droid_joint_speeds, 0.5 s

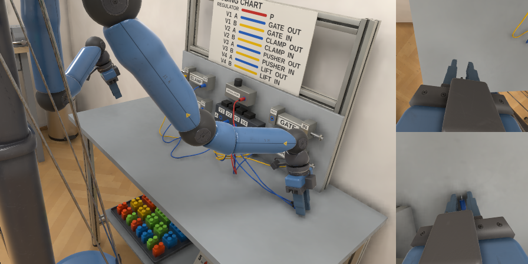R joints 21 27 56 -18 -73 62, 568 -477 18, 6 -34 -94, -98 -18 1, 25. L joints 38 -8 122 15 -100 -45, 386 380 128, 34 -7 -94, -19 -98 0, 25. Torso joints 763. Base. Camera -245 -858 702, 59 65 -48, 77 -64 8

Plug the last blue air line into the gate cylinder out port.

[-0.06, -0.07, 0.10, -0.01, -0.05, 0.05, 0.74, 0.00, 0.00, 0.00, 0.00, 0.00, 0.00, 0.73, 0.000, 0.000, 0.000, 0.000]
